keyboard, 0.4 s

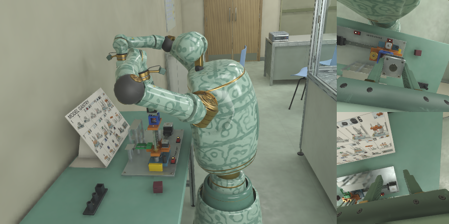R -269 406 1514, -1 100 -1, 14 1 99, 50. L -101 414 1103, 20 98 -3, -15 0 -99, 42. Base. Camera 704, -3 37 93, 100 8 0

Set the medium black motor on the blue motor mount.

L> d1 f6 w17 x9
